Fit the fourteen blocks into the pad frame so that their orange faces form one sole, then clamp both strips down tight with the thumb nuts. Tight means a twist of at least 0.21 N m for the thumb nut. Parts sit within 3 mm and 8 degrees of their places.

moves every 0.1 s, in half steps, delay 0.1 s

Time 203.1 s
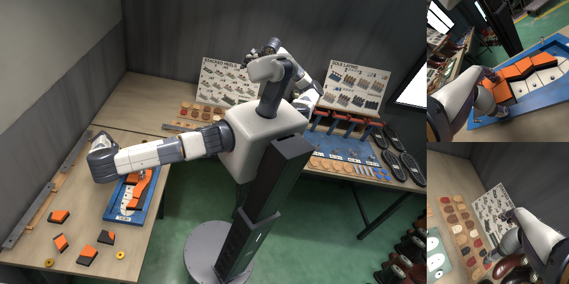C543 R579672586500600500449500586096t515488623i521606624m504606625r487607622l472604602e660666546 L446754446510599492401510499074t515498624i524409626m507409625r490460561l478460554e441670389

L500492500r500499503l500500503
L500482500r500500502l500500502
L499472498r500500502l500500502
L491466505500494500500
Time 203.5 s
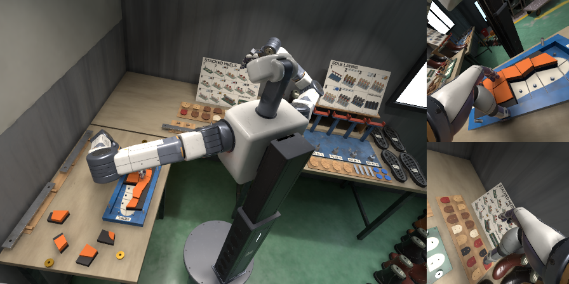C543 R579672586500600500449500586096t515488623i521606624m504606625r487607622l472604602e660666546 L446752446510599492401510499084t515503624i524404626m507404625r490459565l478460558e441669388

L479468515500484500500
L465476524501476502500
L456486529501468502500r500501500
L452494533502464504500
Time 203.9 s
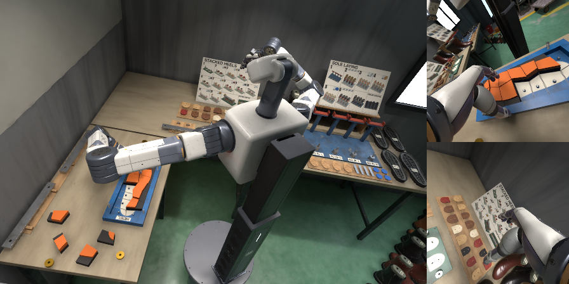C543 R579672586500600500449500586096t515488623i521606624m504606625r487607622l472604602e660666546 L441746450511599493401510487084t515503624i524404626m507404625r490459566l478460559e441668388

L450498534502464504500
L448500535502464504500
L449500537502462504500
L451500536502462504500
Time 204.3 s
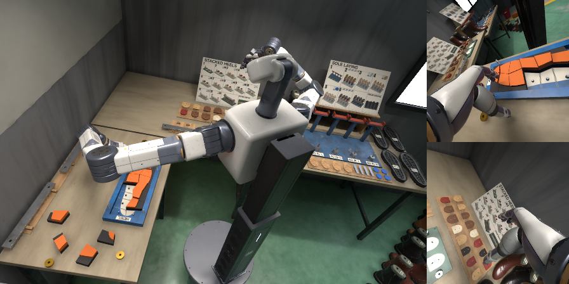C543 R579672586500600500449500586096t515488623i521606624m504606625r487607622l472604602e660666546 L430745457510599497408508462084t515503624i524404626m507404625r490460566l479460559e441669390

L451500536502462504500
L450500534500462504500
L451502536500462504500
L451502536500462504500
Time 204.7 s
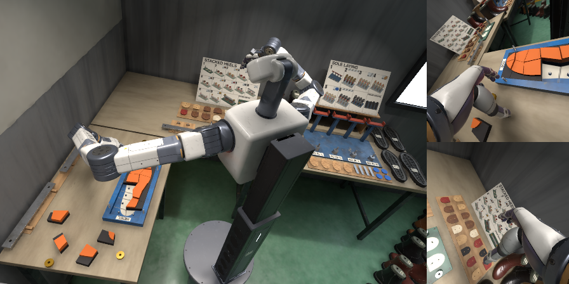C543 R579672586500600500449500586096t515488623i521606624m504606625r487607622l472604602e660666546 L421745464509600499420507441084t515503624i524404626m507404625r490460566l479460559e440671392

L450500534500464504500
L450498534500464504500
L448498535500462504500e496500518
L448498535500462504500
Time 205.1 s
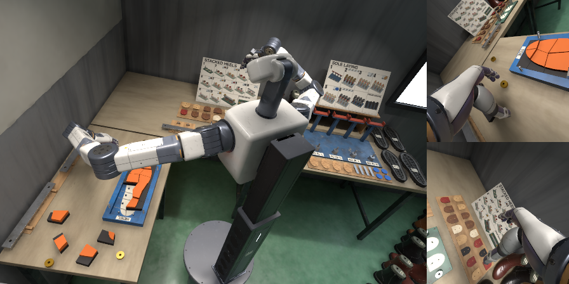C543 R579672586500600500449500586096t515488623i521606624m504606625r487607622l472604602e660666546 L409745472506600501441504420084t515503624i524404626m507404625r490460566l479460559e439673397

L451498536500462504500
L452502533498464505500
L450504534497464504500
L454508532499466503500
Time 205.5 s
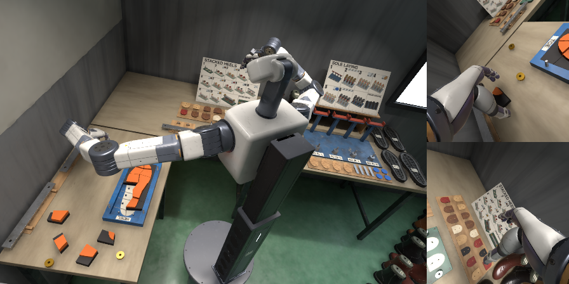C543 R579672586500600500449500586096t515488623i521606624m504606625r487607622l472604602e660666546 L398746479503600501464502407084t515503624i524404626m507404625r490460566l479460559e438674402

L459514530499470503500
L471524522499478503500
L486532512499488503500
L496532502
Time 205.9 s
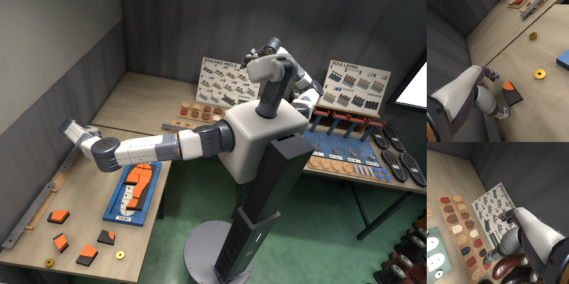C543 R579672586500600500449500586096t515488623i521606624m504606625r487607622l472604602e660666546 L391749485502600501482501402084t515503624i524404626m507404625r490460566l479460559e438677407

L500524500
L500512500
L500506500
L500502500
